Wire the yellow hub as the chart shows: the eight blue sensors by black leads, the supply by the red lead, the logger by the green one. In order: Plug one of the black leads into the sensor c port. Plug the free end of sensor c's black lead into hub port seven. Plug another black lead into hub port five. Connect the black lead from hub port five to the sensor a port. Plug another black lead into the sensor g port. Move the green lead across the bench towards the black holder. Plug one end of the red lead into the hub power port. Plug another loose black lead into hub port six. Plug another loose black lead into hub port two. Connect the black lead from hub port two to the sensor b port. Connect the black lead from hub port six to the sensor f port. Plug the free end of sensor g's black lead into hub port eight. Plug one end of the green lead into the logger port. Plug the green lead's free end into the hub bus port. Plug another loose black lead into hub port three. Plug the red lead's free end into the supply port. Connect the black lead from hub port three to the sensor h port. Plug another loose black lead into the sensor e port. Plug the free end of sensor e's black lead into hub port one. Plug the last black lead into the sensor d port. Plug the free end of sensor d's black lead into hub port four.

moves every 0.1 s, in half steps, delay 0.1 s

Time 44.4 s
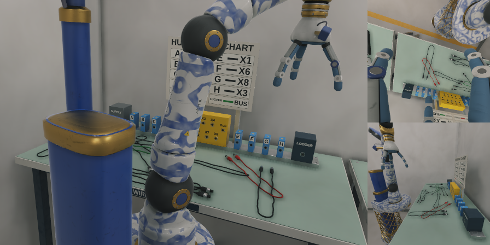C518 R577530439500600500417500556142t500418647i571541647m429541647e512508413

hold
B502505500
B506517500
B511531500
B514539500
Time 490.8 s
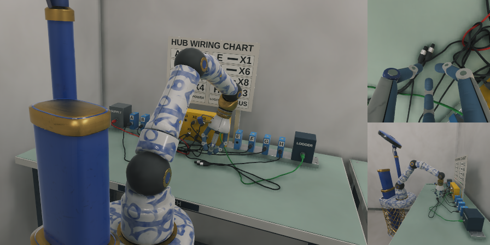C518 R536620537477597498518506598028t500478647i519511647m481511646e508529476

R441512511463496488500
R441516511463496488500
R443524508465498488500
R448530507470498489500
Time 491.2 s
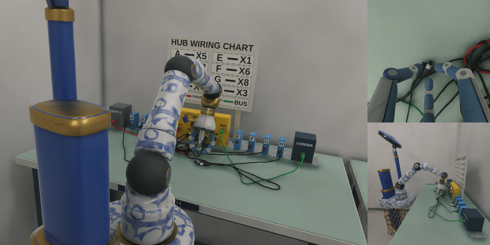C518 R524623539485595473518530594028t500478647i519511647m481511646e501536485

R462536505481498493500e470542538
R478538502e482524522
R492530499
R500520500500500500500
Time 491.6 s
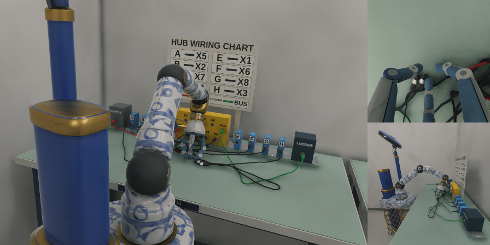C518 R517630539490592462519540590028t500478647i519511647m481511646e495543493

R511510502
R521504502m500500501
R529502503
R535502502498500500500
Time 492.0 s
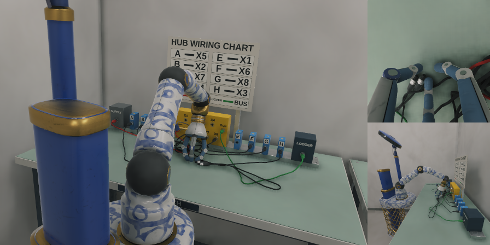C518 R519631540490592461519540590026t500478647i520510646m483510646e496545494

R537502501m497502501
R538502499i499502500
R538502497502500502500m496503502
R536502496506500501500i499503501
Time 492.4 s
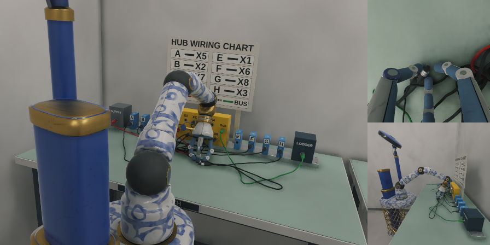C518 R526631540490591461518541589026t500478647i519510646m483509645e500548495

R530500497509500503500m495504502
R522500496513498506500m494504503
R514500498522496508500m493504503
R505500495528496511500
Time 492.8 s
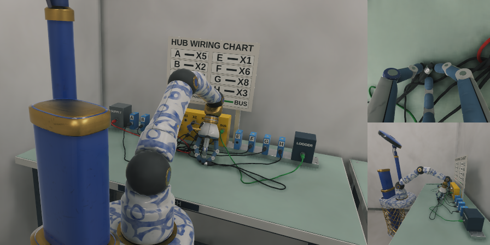C518 R531631540486594470515532594026t500478647i519512647m484510646e504544491

R503500493533496512500m492504503
R503500491533498512500i501499499m493504502
R502502489530498511500m493504502
R500504490528498509500
